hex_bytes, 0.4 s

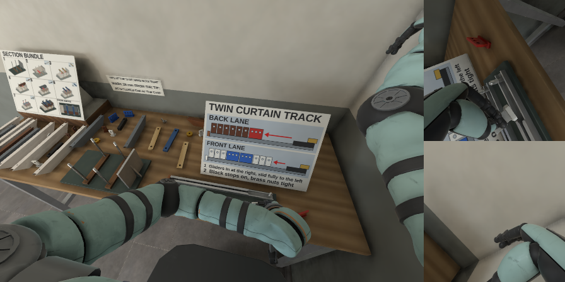R 477 182 438, 0 100 0, 20 0 98, 81, tips 13 -10 103, 18 89 104, 3 89 105. L 136 555 204, -55 72 44, -82 -34 -47, 0, tips 10 -44 101, 17 -35 101, 6 -45 107. Base. Head 12 46. Camera 623, -1 75 66, 100 1 0

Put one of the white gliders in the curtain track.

8008008008008008000008008008008008008008008008007FF80C8157D071092FFFF80080080080080080080180E7EE800800800800800
